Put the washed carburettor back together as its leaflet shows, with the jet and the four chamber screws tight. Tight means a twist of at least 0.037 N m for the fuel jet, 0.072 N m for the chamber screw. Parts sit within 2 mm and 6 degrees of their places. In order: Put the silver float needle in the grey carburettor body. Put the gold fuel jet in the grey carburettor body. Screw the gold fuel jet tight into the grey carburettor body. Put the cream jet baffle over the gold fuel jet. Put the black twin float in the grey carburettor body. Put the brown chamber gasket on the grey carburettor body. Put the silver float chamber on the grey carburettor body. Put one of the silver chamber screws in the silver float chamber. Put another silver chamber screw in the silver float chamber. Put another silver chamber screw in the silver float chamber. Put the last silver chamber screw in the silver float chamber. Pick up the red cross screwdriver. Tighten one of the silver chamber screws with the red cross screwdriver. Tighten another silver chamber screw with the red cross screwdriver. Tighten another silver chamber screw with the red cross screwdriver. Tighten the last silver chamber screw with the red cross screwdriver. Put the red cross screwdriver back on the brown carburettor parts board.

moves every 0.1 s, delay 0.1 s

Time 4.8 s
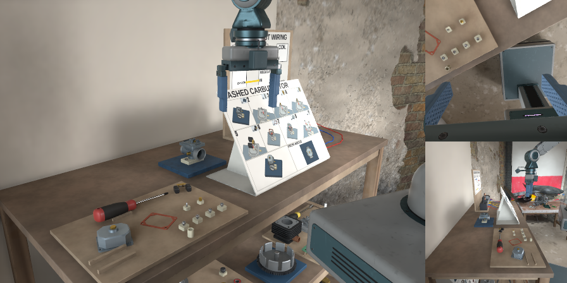C517 R519536432500600500593499538110e587438393

hold
R500497500
R500490500e500491500
R500482500e500482500
R500479500e499477501
R501483500e499480501
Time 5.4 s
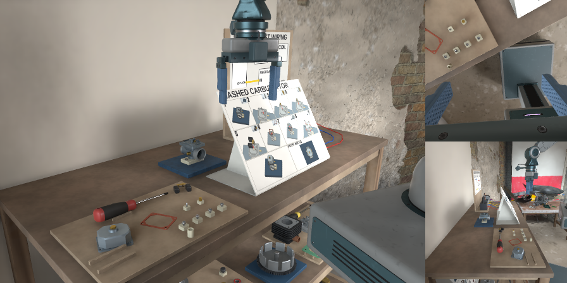C517 R519531432500600501593499538110e587434393

R500489500e500488501
R500496500
hold
hold
hold
B502500502
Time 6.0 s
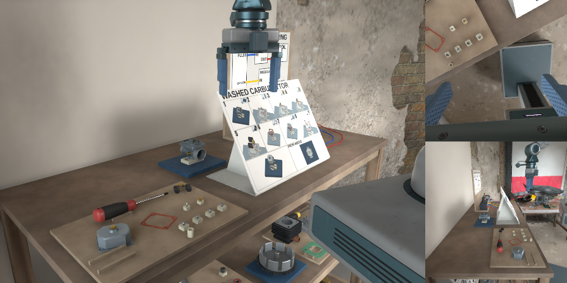C517 R519527432500600500593499538110e587429393

B511500513
B525501532
B540502551
R498501501 B550503562
B552503564
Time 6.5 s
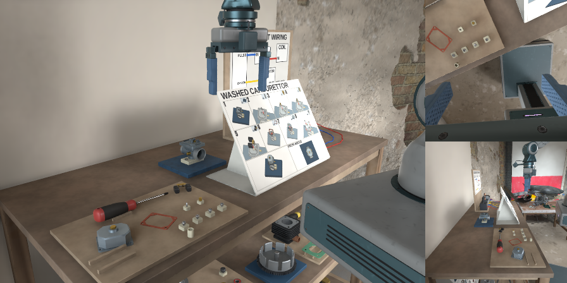C517 R510527433500600501589500545110e581429399

B548503559
B537502545
B522501525
R501499500
R502499500
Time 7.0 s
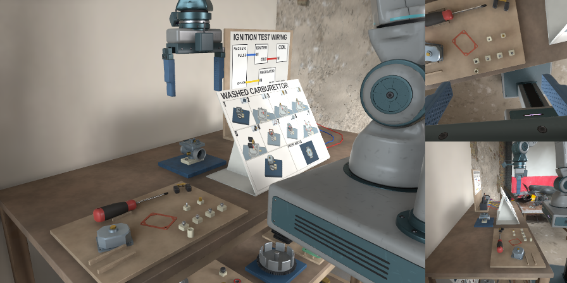C517 R489528433501600500580499560110e565429413

hold
hold
hold
hold
R500508500500500500494
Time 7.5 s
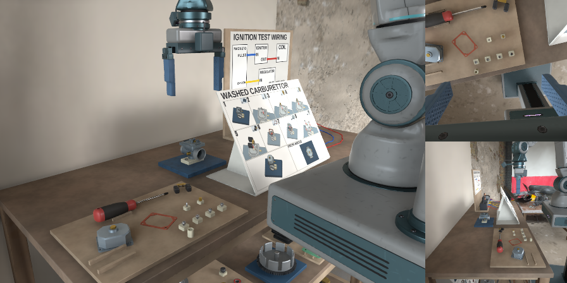C517 R490527433500600501580499560110e565429413

R499518501500501500476
R497534501
R496547500500501500482
R495556500500502500500
R495558500500502500482
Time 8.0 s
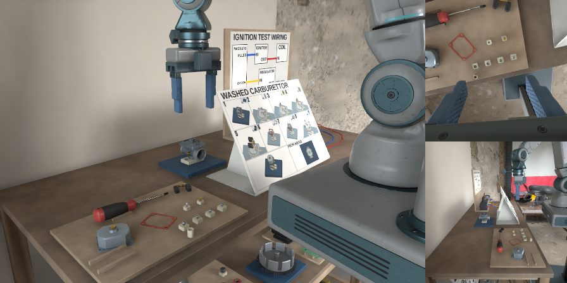C517 R489543433501600500581499559068e556433421

R495557499500502500500
R495557498500502501481
R493557499500502501500
R493556499500502500487
R494552501
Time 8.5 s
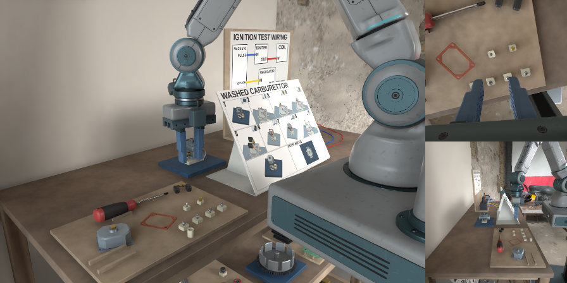C517 R485572433501600500583499556018e535445430

R497547501501501501500
R498537501
R498526500
R498513500
R500504501500500500500
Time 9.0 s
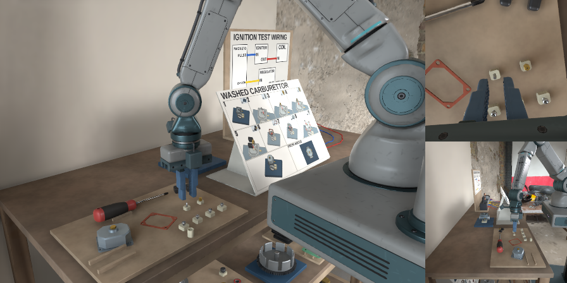C517 R484592433500600501584499555018e523455432

hold
hold
hold
R499503500
R498506500
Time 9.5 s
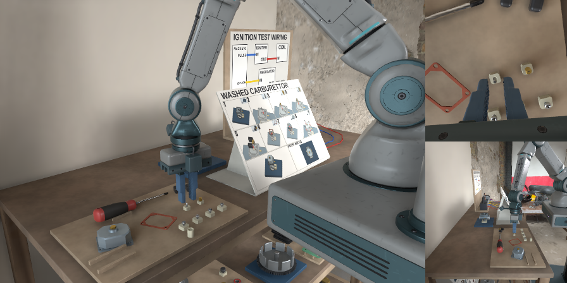C517 R484592433500600501584499555018e523455432

R498508500
R499507500
hold
R501501501
hold
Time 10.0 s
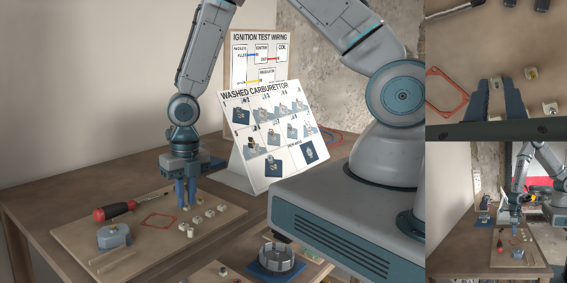C517 R483595433500600501584499555018e521457432

R501500500500500500482
R500500500
hold
hold
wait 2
R500492500
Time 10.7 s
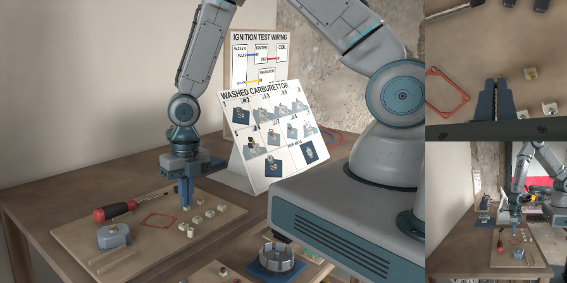C517 R483595433500600501584499555003e521457432

R500483501
R498472505
R497467510e524484508
R493468519499502500500e523488512
R490475529e517495515
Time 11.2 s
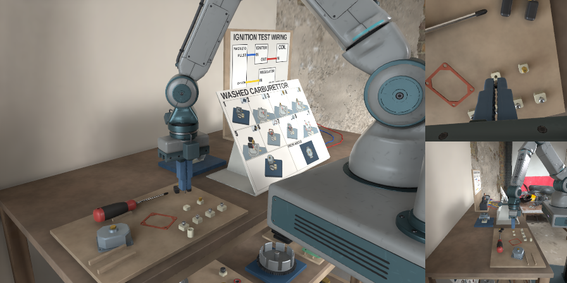C517 R482584436500600501584499555003e528451433

R485485541500503500500e508504519
R482492549500503500500
R483495554500504500500
R485494555500504500500
R487492554500503500500
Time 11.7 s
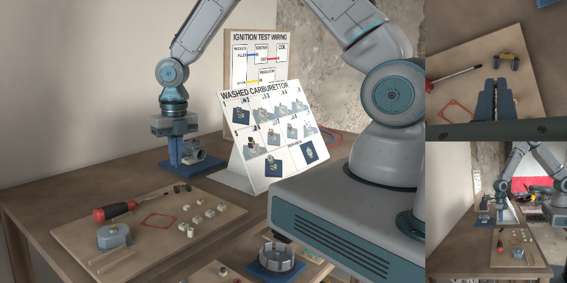C517 R474577461501600500587500549003e532455446

R490491554500503500500
R495492555501503500500
R501493556501503500500
R507494556501503500500
R512495555500504500500
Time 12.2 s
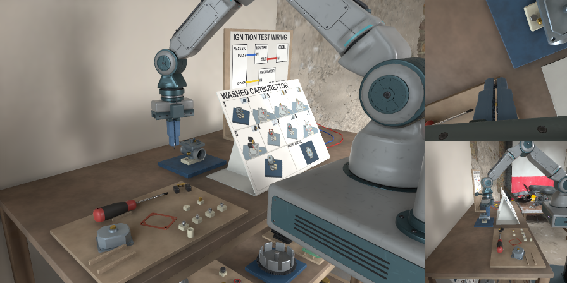C517 R471573486501600500589499545003e534460454

R518496552500504500500
R524497547500503500500
R525499539501502500500e517506518
R522501531501502500500e515506515
R514506519e508506510
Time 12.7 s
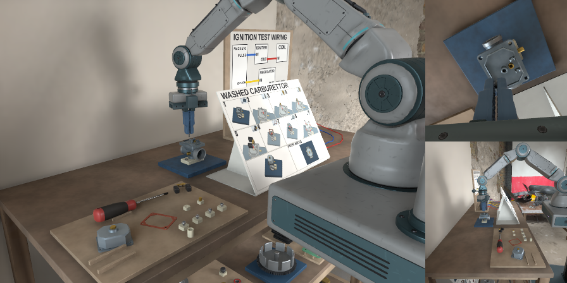C517 R481572510501600500592499540003e540466465

R507509510500501500500e502506506
R502508503
hold
hold
hold
R500500499
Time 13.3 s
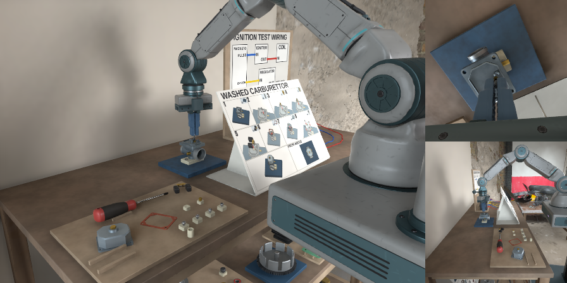C517 R484575514501600500592499539003e542468468

R500502498
R500503498
R500504498
R501504499
R501505500
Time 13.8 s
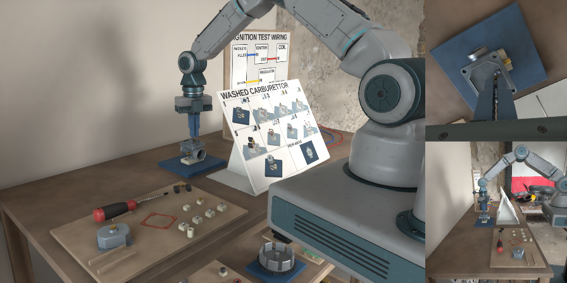C517 R484576513501600500592499539003e541468468

R501504500
R500505499
hold
hold
hold
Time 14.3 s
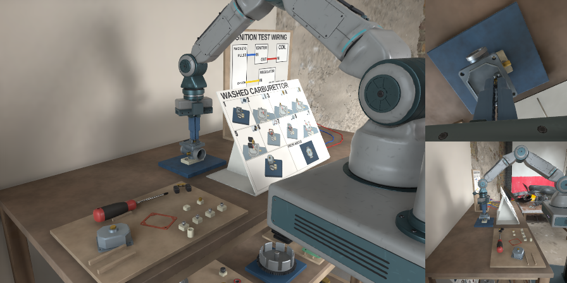C517 R484578514501600501592499539003e541469468

R500501499499500500514
R500501498499500500511
hold
hold
hold
hold
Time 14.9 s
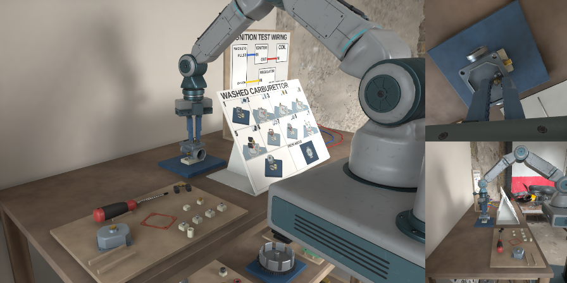C517 R484578513501600500592499539014e541469469

hold
R501492500
R500484499500500500504
R497482494501499500500
R491488487500498500500
R482497475500496500500
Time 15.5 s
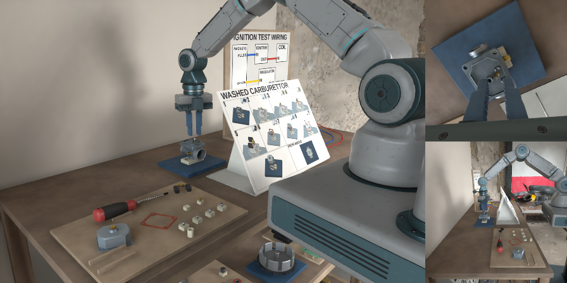C517 R484573512501600500592499539018e542466467

R474504464500494500500
R473510454500492500500
R477512449500492500500
R486513447500492500505
R495512444500492500500
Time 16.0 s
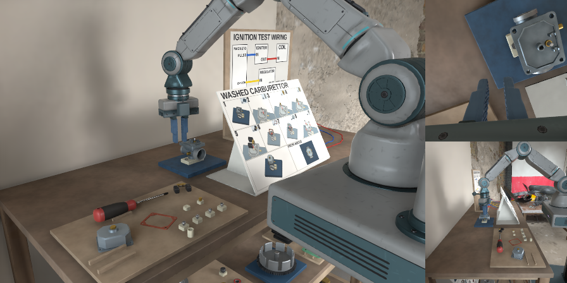C517 R473575494501600500587499549018e535464460

R506511442500491500497
R514509442500491501500
R520509443500492500500
R524510445499492500500e502484481
R528511448499492500500e503486482
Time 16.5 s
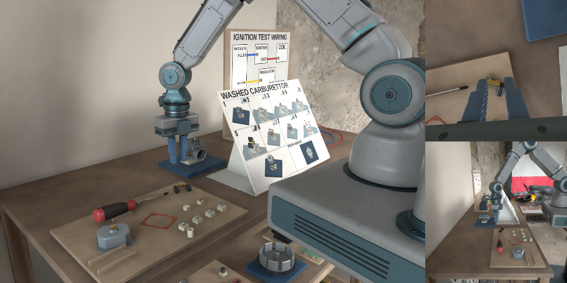C517 R476581465500600501579499561020e532456448

R531511452500492500500e502487481
R528512461500493500500e498492483
R521514471500495500500
R512518484
R506519493499499499500
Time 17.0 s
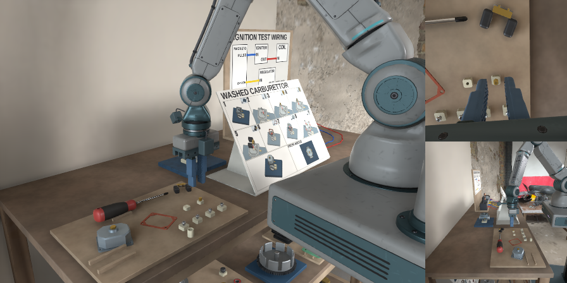C517 R490587443500600501571500570020e532451439

R502513498
R501505500500500500500
hold
hold
hold
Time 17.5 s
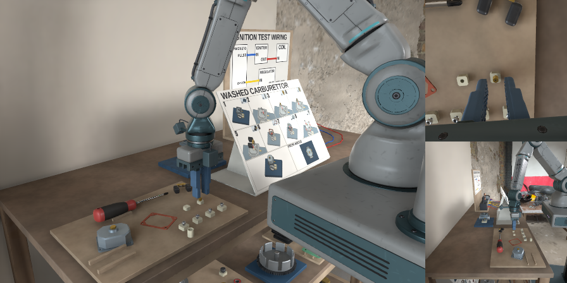C517 R492592441500600501571500571020e528454439

R499503501500501500500
R499506501500502500500
R499508501
R499507501
R500505500
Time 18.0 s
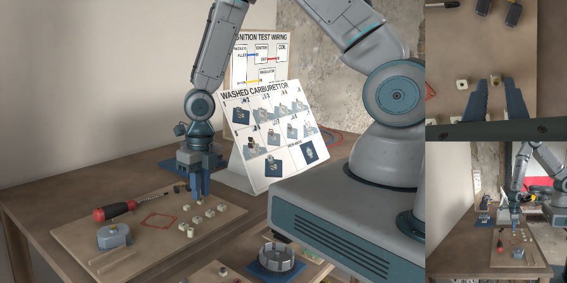C517 R491594441500600500572499570020e527455439

hold
hold
hold
R500499500500500500480
hold
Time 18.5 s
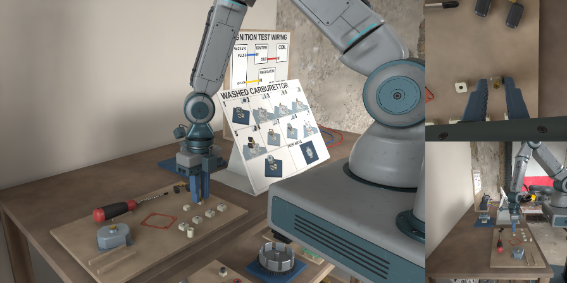C517 R491596441500600501572499570020e526456439

hold
hold
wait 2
R501493500
R500484500
R496471502
